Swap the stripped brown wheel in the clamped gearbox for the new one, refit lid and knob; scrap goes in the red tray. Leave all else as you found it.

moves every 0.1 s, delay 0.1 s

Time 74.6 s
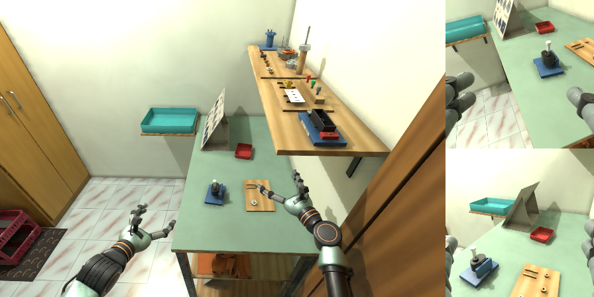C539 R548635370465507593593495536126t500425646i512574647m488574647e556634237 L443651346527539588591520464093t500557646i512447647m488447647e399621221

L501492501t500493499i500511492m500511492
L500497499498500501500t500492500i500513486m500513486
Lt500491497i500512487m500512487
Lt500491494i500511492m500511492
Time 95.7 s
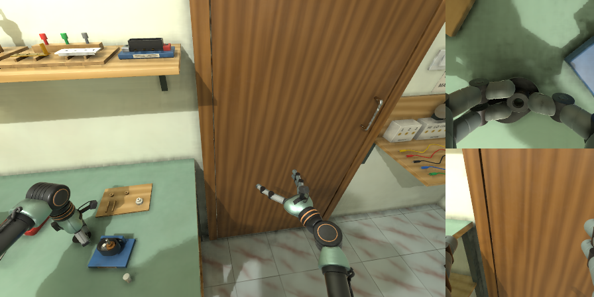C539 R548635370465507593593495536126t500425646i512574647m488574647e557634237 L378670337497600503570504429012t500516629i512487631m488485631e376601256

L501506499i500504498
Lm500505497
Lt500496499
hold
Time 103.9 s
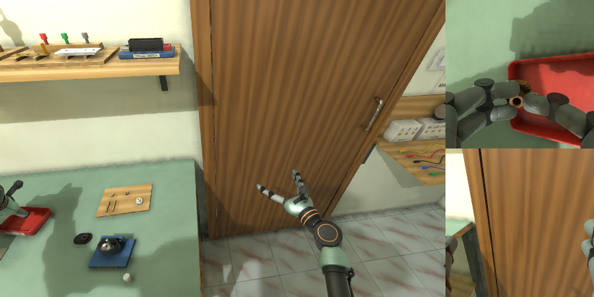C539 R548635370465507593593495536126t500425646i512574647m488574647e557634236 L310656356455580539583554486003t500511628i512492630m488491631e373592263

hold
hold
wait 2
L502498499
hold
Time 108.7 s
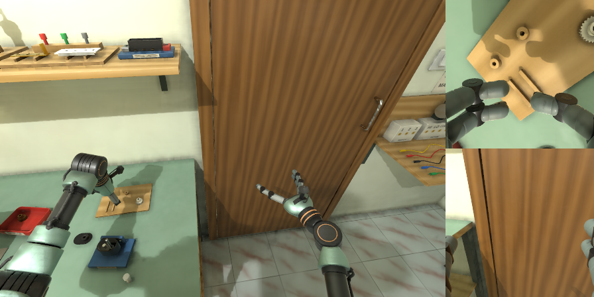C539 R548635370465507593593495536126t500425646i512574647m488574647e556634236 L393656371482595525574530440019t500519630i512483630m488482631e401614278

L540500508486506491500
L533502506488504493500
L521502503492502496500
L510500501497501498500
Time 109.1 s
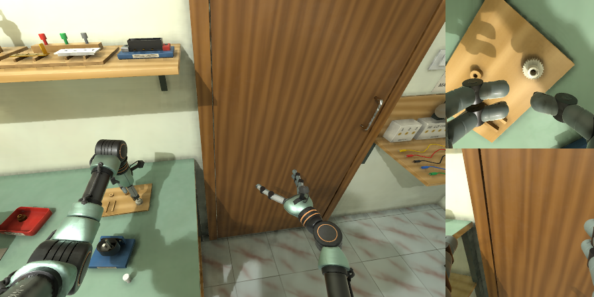C539 R548635370465507593593495536126t500425646i512574647m488574647e556634236 L410657374495600506571508430019t500519630i512483630m488482631e415611292

hold
hold
L499499499500500500500
hold
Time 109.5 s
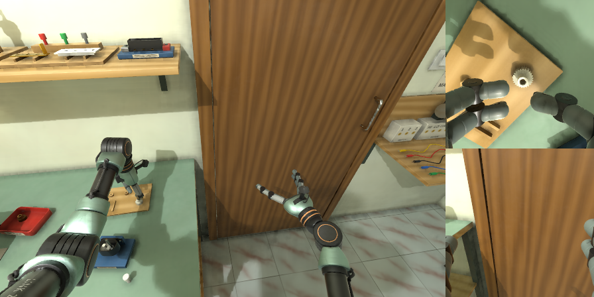C539 R548635370465507593593495536126t500425646i512574647m488574647e556634236 L413658374497600503570504429019t500519630i512483630m488482631e417610294

hold
L503512497
L505524495
L504526496
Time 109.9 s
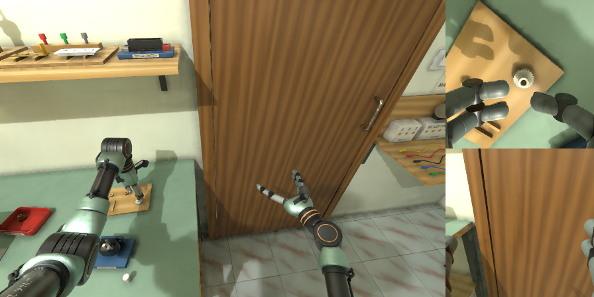C539 R548635370465507593593495536126t500425646i512574647m488574647e556634236 L413660374497600503570504429019t500519630i512483630m488482631e417611293

L502519499501500500500
L501511499
hold
hold
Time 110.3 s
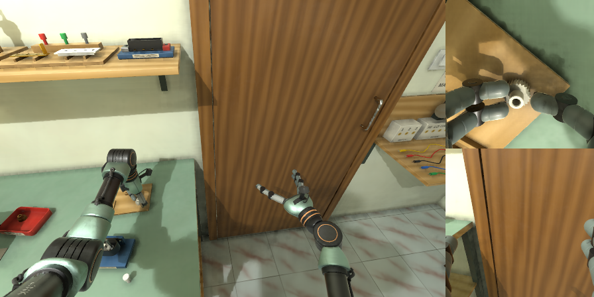C539 R548635370465507593593495536126t500425646i512574647m488574647e556634236 L414669373497600503570504429019t500519630i512483630m488482631e419612292

hold
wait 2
L499498499
hold
hold
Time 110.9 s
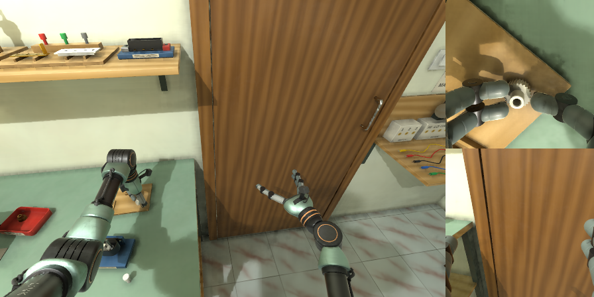C539 R548635370465507593593495536126t500425646i512574647m488574647e556634236 L414669374497600503570505429019t500519630i512483630m488482631e419613292

hold
Lt500493500i500504501m500505500
hold
Li500505500m500505500
Lt500496500i500505500m500505500
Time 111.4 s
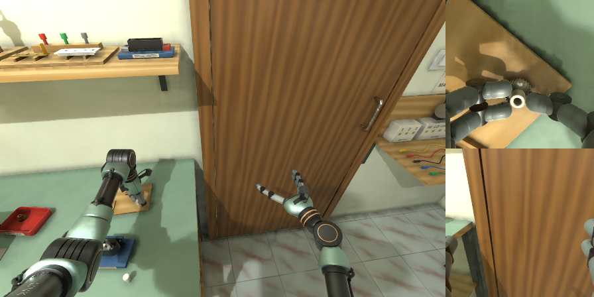C539 R548635370465507593593495536126t500425646i512574647m488574647e556634236 L414669374497600503570505429010t500513630i512485631m488486631e419613292

Li500505500m500505500
Lt500502500i500505500m500505500
Lt500501499i500501499m500501499
Lt500498498i500501499m500501499
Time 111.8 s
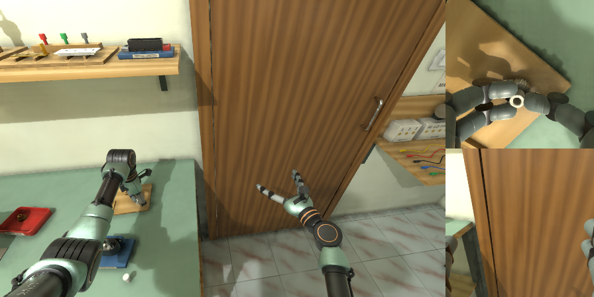C539 R548635370465507593593495536126t500425646i512574647m488574647e556634236 L414669374497600503570505429005t500513630i512490631m488491631e419613292

Lt500495497i500501498m500501498
hold
Li500502499m500502499
Li500503499m500503499
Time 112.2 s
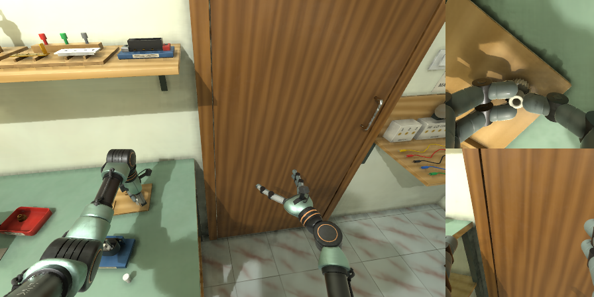C539 R548635370465507593593495536126t500425646i512574647m488574647e556634236 L414669374497600503570505429004t500511629i512490630m488490630e419612292

L500493498
L500482497
L499473487
L498470470
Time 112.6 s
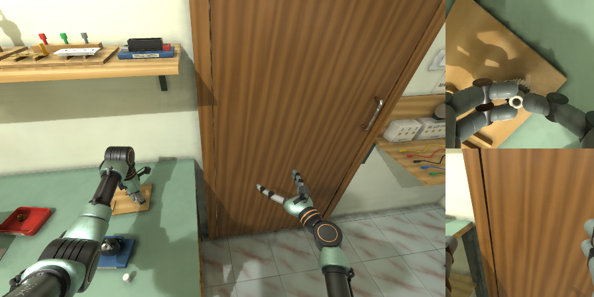C539 R548635370465507593593495536126t500425646i512574647m488574647e556634236 L413664373497600504570505429003t500511629i512490630m488491630e418612291

L496471456
L496473451
L496475449
L496478448
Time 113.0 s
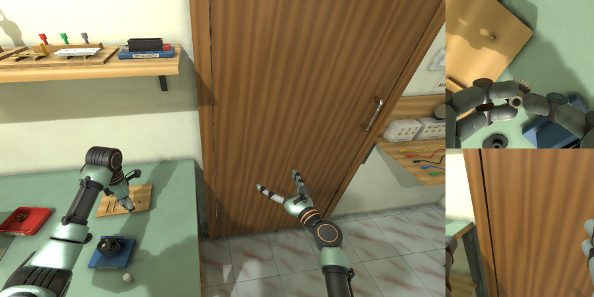C539 R548635370465507593593495536126t500425646i512574647m488574647e556634236 L412652355497600504570506429003t500511629i512490630m488491630e407617279

L496480447
L496482447
L496487452
L497495460
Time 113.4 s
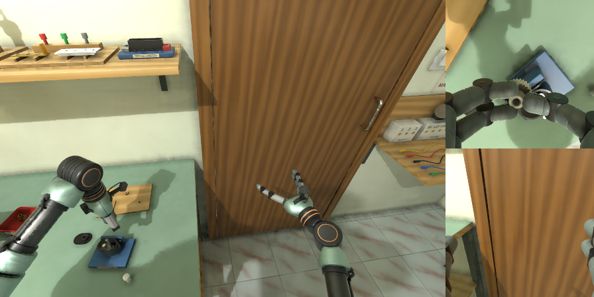C539 R548635370465507593593495536126t500425646i512574647m488574647e556634237 L410645334496600504570506429003t500511629i512491630m488491630e386610263

L499500472
L500500486
hold
hold
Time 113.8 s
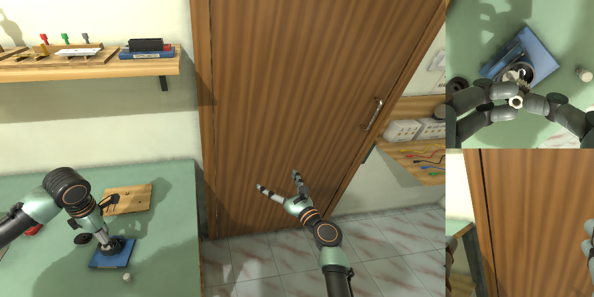C539 R548635370465507593593495536126t500425646i512574647m488574647e557634237 L410644324497600504570505429003t500511628i512491630m488491630e371593255

hold
L501500498499500500500
L502502498499500501500
L502503498
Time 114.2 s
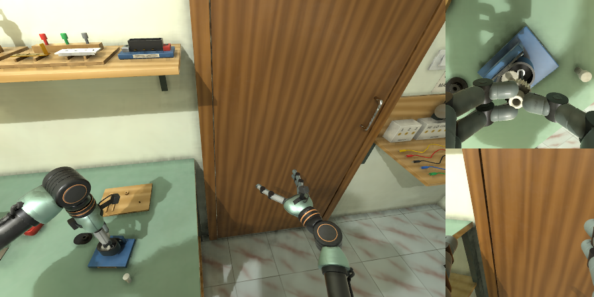C539 R548635370465507593593495536126t500425646i512574647m488574647e556634237 L410645324497600503570504429003t500511628i512491630m488491630e371594255

L500503499
L500504499
L500506499
L500509498
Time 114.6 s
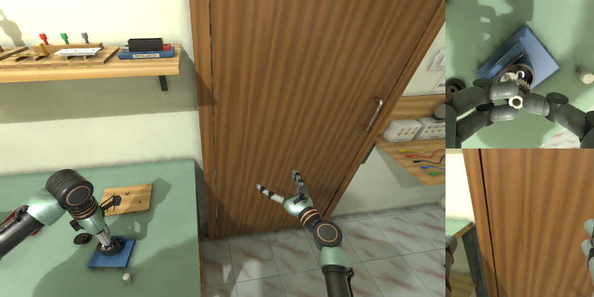C539 R548635370465507593593495536126t500425646i512574647m488574647e556634237 L410647324496600502570504429003t500511628i512491630m488491630e373597254

L501513498
L501516499
L501518499
L501515499
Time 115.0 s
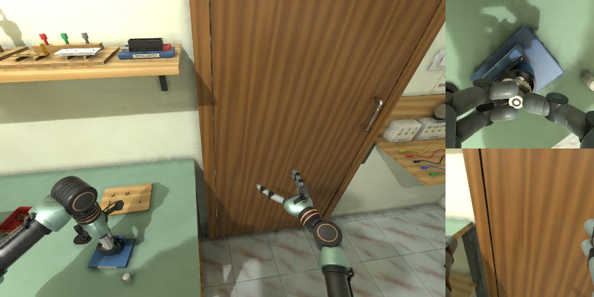C539 R548635370465507593593495536126t500425646i512574647m488574647e556634237 L410653324496600502570504429003t500511628i512491630m488491630e376602252

L501511498
L500506499
L500503499
hold
